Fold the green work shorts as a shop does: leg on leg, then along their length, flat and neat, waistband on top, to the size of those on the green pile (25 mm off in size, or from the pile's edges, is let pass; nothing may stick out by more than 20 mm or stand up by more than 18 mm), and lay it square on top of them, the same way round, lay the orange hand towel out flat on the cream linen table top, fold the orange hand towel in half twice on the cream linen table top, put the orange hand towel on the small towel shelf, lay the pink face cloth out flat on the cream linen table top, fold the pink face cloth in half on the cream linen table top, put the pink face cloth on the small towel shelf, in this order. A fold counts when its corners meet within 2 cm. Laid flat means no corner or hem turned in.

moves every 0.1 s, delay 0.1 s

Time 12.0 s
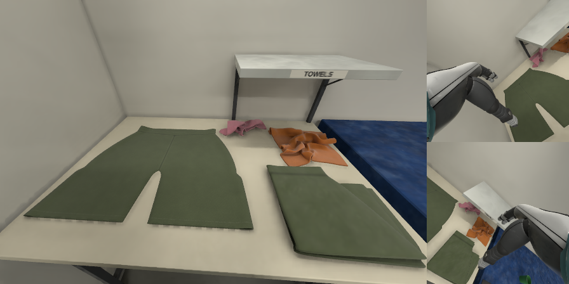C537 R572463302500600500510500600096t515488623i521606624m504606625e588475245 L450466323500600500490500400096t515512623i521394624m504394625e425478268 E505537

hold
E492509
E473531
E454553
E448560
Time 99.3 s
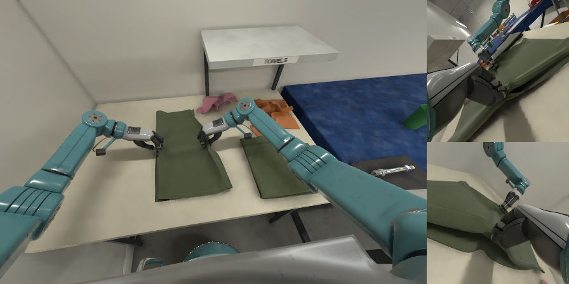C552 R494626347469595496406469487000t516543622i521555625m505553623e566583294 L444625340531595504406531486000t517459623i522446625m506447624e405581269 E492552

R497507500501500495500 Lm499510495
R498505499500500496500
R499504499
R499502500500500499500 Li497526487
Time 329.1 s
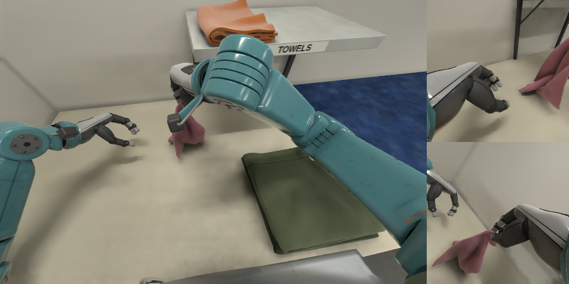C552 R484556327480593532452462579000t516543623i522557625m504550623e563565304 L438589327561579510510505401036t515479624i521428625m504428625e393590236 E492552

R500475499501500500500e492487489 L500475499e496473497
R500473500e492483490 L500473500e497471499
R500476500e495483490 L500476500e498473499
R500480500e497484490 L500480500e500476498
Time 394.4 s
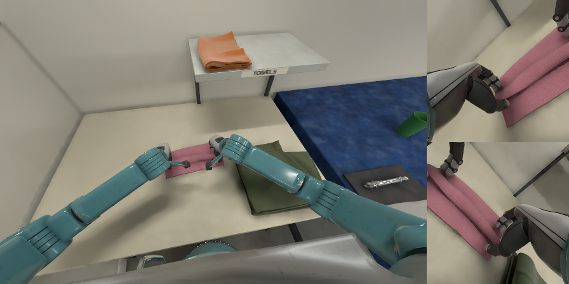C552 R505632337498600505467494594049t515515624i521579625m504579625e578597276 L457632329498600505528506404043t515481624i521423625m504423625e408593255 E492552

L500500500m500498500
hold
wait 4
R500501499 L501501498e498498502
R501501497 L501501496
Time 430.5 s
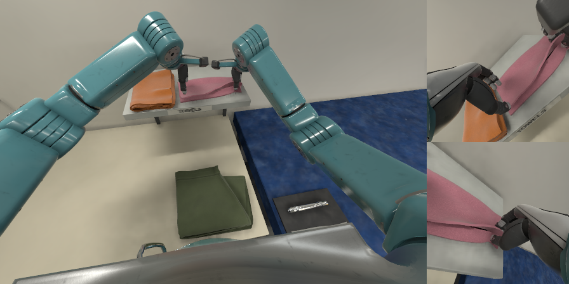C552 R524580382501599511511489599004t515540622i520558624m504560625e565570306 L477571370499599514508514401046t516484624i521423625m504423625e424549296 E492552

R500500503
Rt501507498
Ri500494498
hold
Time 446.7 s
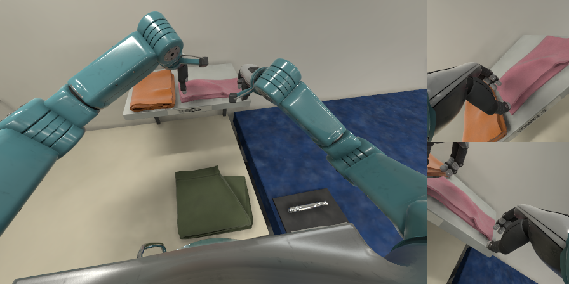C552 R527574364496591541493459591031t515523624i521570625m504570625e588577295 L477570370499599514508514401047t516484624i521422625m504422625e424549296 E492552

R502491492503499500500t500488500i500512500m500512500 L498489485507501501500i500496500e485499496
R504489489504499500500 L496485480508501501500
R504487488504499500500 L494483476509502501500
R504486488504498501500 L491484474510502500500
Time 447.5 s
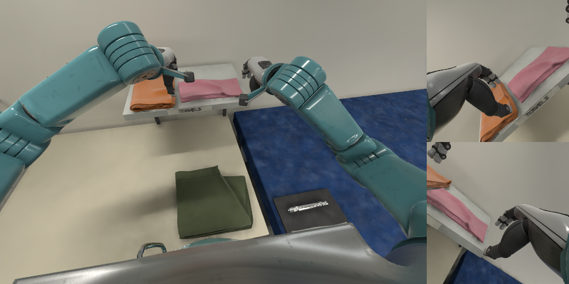C552 R530564357494586550489450586060t515509624i521584625m504584625e594576293 L471559354499593538503538407060t515491624i521416625m504416625e408550289 E492552

R504488494504500501500e508495499 L479490480509502500500
R504489495504500500500 L480493483508502501500
R503492496503500500500 L483495488506502501500
R502494498502500500500 L487496492504501500500
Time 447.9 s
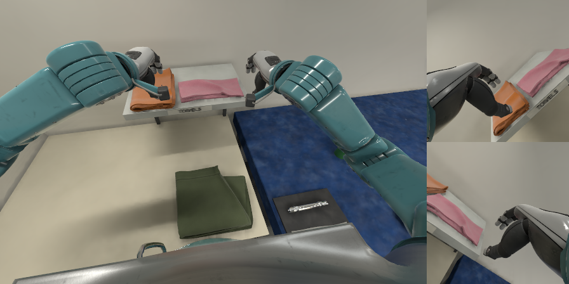C552 R532558354493583555489444582060t515509624i521584625m504584625e597574293 L462554345500587550500550413060t515491624i521416625m504416625e396552281 E492552

L493498496
hold
hold
hold
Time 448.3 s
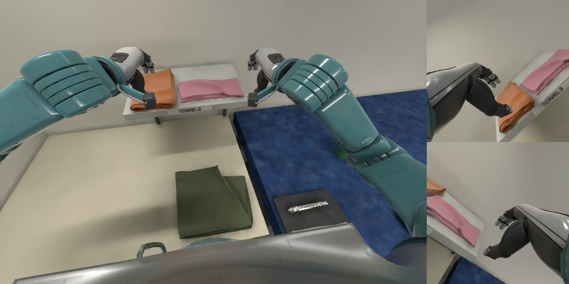C552 R532557354493582557489443581060t515509624i521584625m504584625e597573293 L458553343501585553500553415060t515491624i521416625m504416625e392552278 E492552

hold
hold
hold
hold
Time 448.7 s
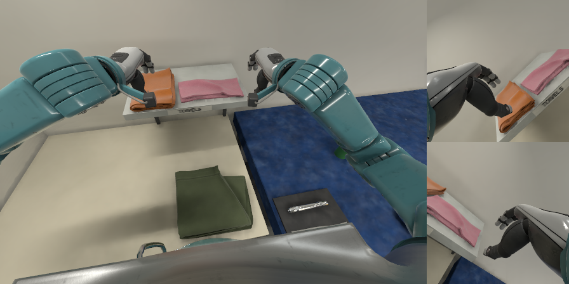C552 R532557354493582557489443581060t515509624i521584625m504584625e597573293 L458553343500585553500553415060t515491624i521416625m504416625e392552278 E492552

hold
hold
hold
hold
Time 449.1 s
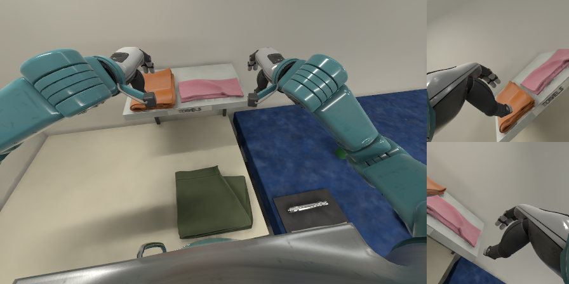C552 R532557354493582557489443581060t515509624i521584625m504584625e597573293 L458553343500585553500553415060t515491624i521416625m504416625e392552278 E492552

done
